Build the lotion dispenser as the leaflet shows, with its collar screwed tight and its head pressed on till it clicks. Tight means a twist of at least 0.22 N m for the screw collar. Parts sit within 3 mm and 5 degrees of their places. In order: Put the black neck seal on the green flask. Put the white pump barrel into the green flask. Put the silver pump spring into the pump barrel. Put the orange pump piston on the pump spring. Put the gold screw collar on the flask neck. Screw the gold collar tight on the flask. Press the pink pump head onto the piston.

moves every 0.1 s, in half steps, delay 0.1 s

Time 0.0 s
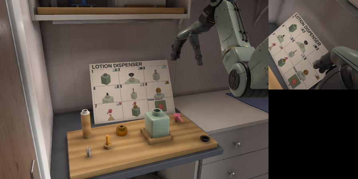C519 R554548473500600500434500575115t519487648i527625649m505626650r484626645e579545386

hold
B495500500
B483500500
B470500500
B461500500
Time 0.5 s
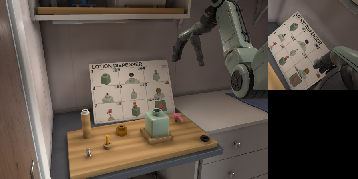C519 R556549470500600500434501575115t519487648i527625649m505626650r484626645e581545384

B461500500
B468500500
B482500500
hold
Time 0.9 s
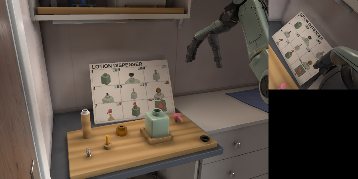C519 R568547456499600501434499575115t519487648i527625649m505626650r484626645e592545372

hold
hold
hold
hold
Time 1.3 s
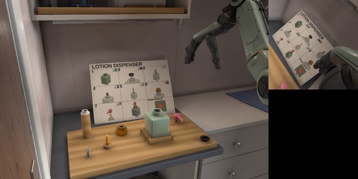C519 R567549458500600500434500575115t519487648i527625649m505626650r484626645e592545371

hold
hold
hold
hold
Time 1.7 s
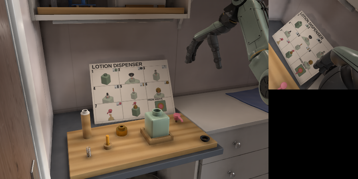C519 R567548457500600500434500575115t519487648i527625649m505626650r484626645e593545371

Ri501500500m501500500r500488501
Ri502500500m502500500r500451492
Ri503500500m502500500r502429465
Rm502500500r503438437
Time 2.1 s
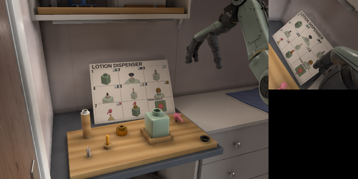C519 R567548457500600500434500575115t519487648i529625649m506626650r483594644e593545371

Rr503470443
hold
Rr500500491
Ri500499500r500500498
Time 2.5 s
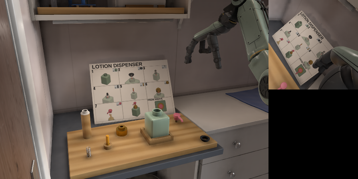C519 R567548457500600500434500575115t519487647i530625649m508626650r486548581e593545371

R500514494500502500500t500504501i500494501m500496500
R501536483500506500500t500507501i500491501m500493500
R501562470500510500500t500510501i500489500m500490500
R500580460500512500500t500510500i500489500m500489500
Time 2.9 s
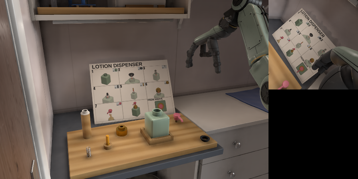C519 R567554455500600500437500577107t520492649i530617650m508621650r486548580e592548368

R501590456500512500500t500511500i500489500m500489500
R501592456500514500500t500511500i501489500m500489500
R503592457500514500500t500511500i501489500m500489500
R503592457499514498500t500511500i500489500m500489500
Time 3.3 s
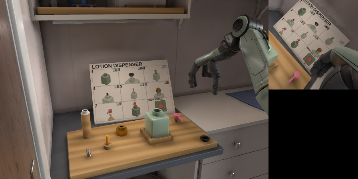C519 R568573446500600500445500583080t520505649i531603650m508607650r486548580e592560352

R501592456499514498500t500511500i500489500m500489500
R501592456500514500500t500510500i500495500m500489500
R501592456500514500500t500510500i500495500m500494500
R502592458500514500500t500502500i500496500m500495500
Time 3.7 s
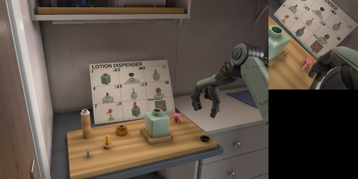C519 R568594436500600500454500589055t520518649i531592650m508593650r486548580e592569335

R502582466500510500500t500502500m500496500
R502564479500506500500t500499500i500499500m500499500
R501540491t500509499i500496499m500496499r500500498
R499518498t500501500i499500500m500499500r501500500
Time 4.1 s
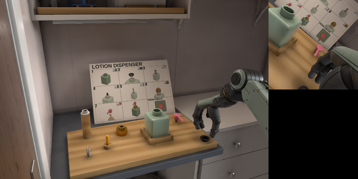C519 R569610430500600499460501592049t520521649i531589650m508590650r486548580e592573322

R498502501502500499500t500502500i500499500
Ri500502500r500500501
hold
R500506500i500501500
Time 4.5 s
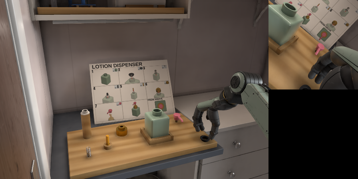C519 R568611430500600500461500592045t520524649i531588650m508588650r487548580e592573320

R500518500
R500526500
R502526499
R502516499
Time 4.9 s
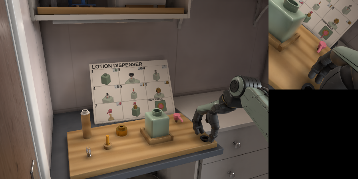C519 R568615430500600500460500592046t520524649i531589650m508588650r487548580e592573320

R500506500
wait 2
R500500500t500502500i500498500m500498500
Rt500505500i500495500m500495500
hold
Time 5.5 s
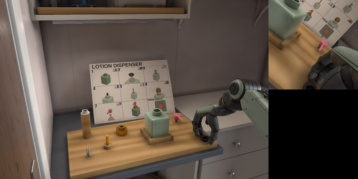C519 R568616430500600500460500592045t520524649i531588650m508588650r487548580e592573319

Rt500505500i500495500m500495500
Rt500504500i500495500m500495500
Rt500504500m500495500
Rt500504500i500495500m500495500
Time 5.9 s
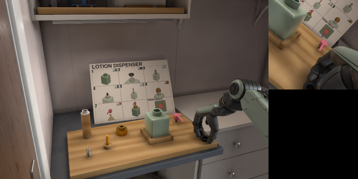C519 R569616430500600500460500592033t520530649i531582650m508582650r487548580e592573319

Rt500501500i500499500m500499500
Rt500502499r500500498
Rr500500497
Rt500504499i500498499m500498499r500500497
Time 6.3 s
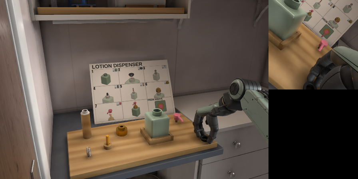C519 R568616430500600500460500592031t520530649i531580650m508580650r487548580e592573319

Rr500501498
hold
R500496500
R500478500
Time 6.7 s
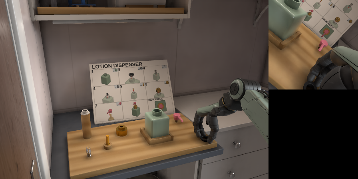C519 R568616430500600500460500592030t520530648i531580650m508580650r487549576e592573319

R496456501
R486434502
R470420503498498501500
R446424508498496501500
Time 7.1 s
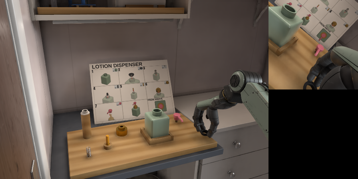C519 R567607430500600500461500592030t520530648i531580649m508580650r487549576e592573321

R424434513500496500500
R410446515500494500500
R404454515498494501500
R404458515498494501500
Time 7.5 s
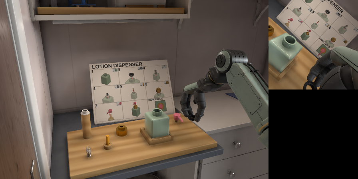C519 R552593432500600500458500591030t520530648i531580649m508580650r487549576e587570330

R404456515500494500500
R404458513500494500500
R410468513501494502500
R434498510501494502500
